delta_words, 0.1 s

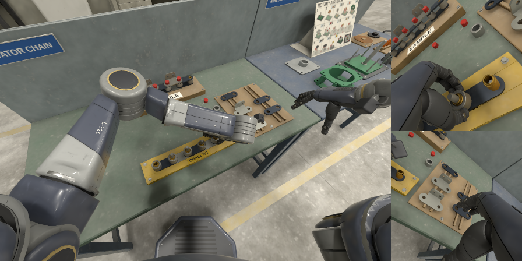R 367 385 326, 0 100 0, -43 0 90, 96, tips 15 -12 123, 21 106 124, 4 106 125, -13 107 122, -28 104 102. L 80 539 347, -1 100 0, 48 1 -88, 27, tips 15 -24 124, 23 -66 125, 6 -66 126, -10 -43 56, -22 -42 51. Base. Head 0 54. Camera 1427, 0 81 58, 100 0 0

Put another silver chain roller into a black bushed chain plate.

R tipaway 0 L right 0 open 4t500502500i499497500m500497500r500501500l500500500
